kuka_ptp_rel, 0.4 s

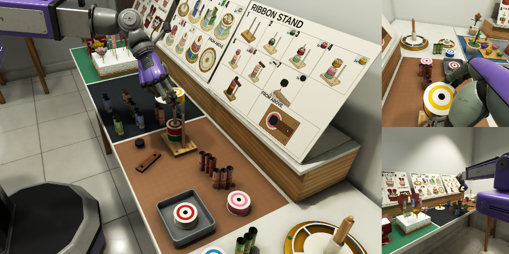R joints 19 84 66 -42 -62 109, 637 -314 193, 45 -13 -88, -27 -96 1, 51, tips 15 13 122, 24 79 123, 6 78 123, -8 29 69, -17 31 60. Torso joints 715. Base. Camera 444 -988 616, 27 74 -61, 94 -35 0

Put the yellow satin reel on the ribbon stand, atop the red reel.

PTP_REL {A1 -1.92, A2 -1.32, A3 3.1, A4 -1.28, A5 -1.32, A6 4.24}
GRIP(36.5)
SET_thumb({thumb_x -1.1, thumb_y -8.5, thumb_z 0.9})
SET_index({index_x 1.1, index_y 4.5, index_z 0.6})
SET_middle({middle_x 0.0, middle_y 3.5, middle_z 0.9})
SET_ring({ring_x 0.1, ring_y 0.1, ring_z -3.3})
SET_little({little_x -0.3, little_y 0.2, little_z 1.4})
